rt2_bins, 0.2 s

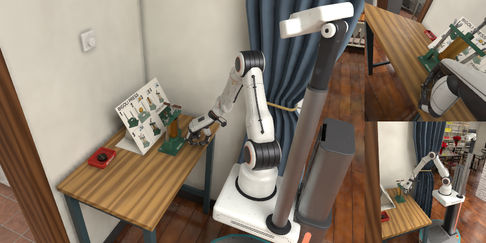R 450 -303 860, 1 1 -100, 89 45 2, 3, tips 25 47 154, 26 80 156, 9 61 96, -14 57 86, -30 57 78. Base. Camera -30 911 1889, 36 -75 -55, -90 -43 0

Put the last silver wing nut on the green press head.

0 128 128 135 128 128 128 255 128 128 128 128 128 128 128 128 125 128 129 126 127 129 126 128 128 128
